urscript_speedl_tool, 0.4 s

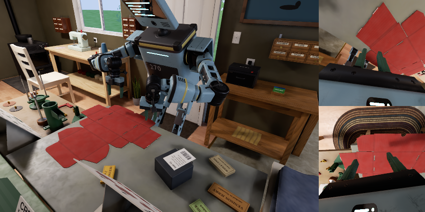R -279 511 1074, -5 100 -9, 91 1 -42, 83. L -38 513 797, -8 98 19, -99 -10 10, 31. Base. Camera 1424, 1 48 88, 100 -2 0

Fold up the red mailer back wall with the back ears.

speedl(in_tool([-0.041, 0.064, 0.038, 0.04, -0.22, 0.12]), a=5) # right
rq_move(63) # right
speedl(in_tool([0.061, 0.039, 0.024, -0.26, -0.34, -0.50]), a=5) # left
rq_move(255) # left
set_base([0.000, 0.000, 0.000])
